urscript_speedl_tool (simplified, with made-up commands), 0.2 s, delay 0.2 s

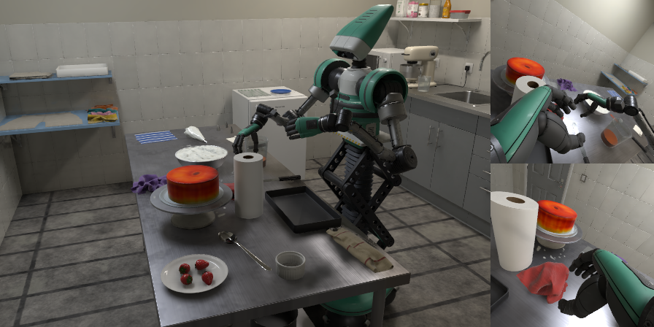R 3 589 1760, 1 93 -36, -86 -18 -47, 54, tips 15 12 125, 21 81 125, 4 81 126, -13 82 122, -28 84 109. L 196 436 1617, -21 43 88, 98 5 21, 45, tips 15 -17 124, 21 -77 125, 4 -76 125, -13 -77 122, -28 -80 109. Base. Camera 1594, 0 34 94, 100 1 0

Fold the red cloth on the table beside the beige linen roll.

right: speedl(in_tool([0.039, 0.039, 0.075, -0.02, -0.50, -0.12]), a=5)
right: rq_move(111)
right: set_thumb([0.000, 0.000, 0.000])
right: set_index([0.000, 0.000, 0.000])
right: set_middle([0.000, 0.000, 0.000])
right: set_ring([0.000, 0.000, 0.000])
right: set_little([0.000, 0.000, 0.000])
left: speedl(in_tool([-0.073, 0.039, -0.032, 0.19, 0.55, -0.12]), a=5)
left: rq_move(135)
left: set_thumb([0.000, 0.000, 0.000])
left: set_index([0.000, 0.000, 0.000])
left: set_middle([0.000, 0.000, 0.000])
left: set_ring([0.000, 0.000, 0.000])
left: set_little([0.000, 0.000, 0.000])
set_base([0.000, 0.000, 0.00])
